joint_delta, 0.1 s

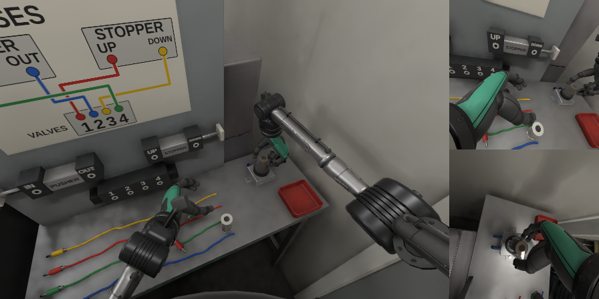R joints 44 16 -42 68 27 -104 121, 529 -152 106, 1 40 -92, -6 -91 -40, 51, tips 17 14 124, 23 81 125, 5 80 125, -9 40 61, -21 39 55. L joints -28 13 -24 130 -18 -43 83, 364 50 150, 40 -64 -65, -85 -53 0, 66, tips 15 -6 124, 24 -88 126, 6 -87 125, -10 -40 66, -22 -39 59. Torso joints 461. Base. Head -2 47. Camera 79 -2 640, 68 -2 -73, -3 -100 0

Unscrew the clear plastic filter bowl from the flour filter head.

R517554442531552584247485t499532493i499481497m501484496r500500497l500501498 L502500500500501498499499t500501500i500500500m500500500r500500500l500500500 B500500500 E500500
